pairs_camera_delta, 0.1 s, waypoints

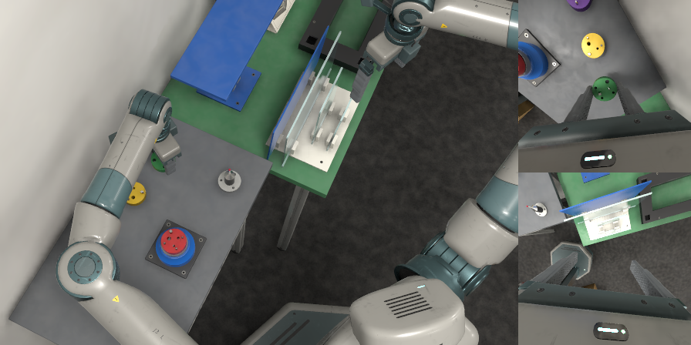R 258 -205 1249, -5 37 93, 75 -59 28, 128. L -233 -33 1400, -6 36 93, -58 -78 26, 57. Base. Camera 1373, 5 -37 -93

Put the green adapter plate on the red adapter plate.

R: position x=+0 y=+0 z=+0 rotation rx=+0.1 ry=+0.0 rz=+0.0 | L: position x=+24 y=+95 z=-85 rotation rx=-3.1 ry=+17.1 rz=+43.0 grip=-11 | base forward=+0 left=+1 turn_left=+0.0
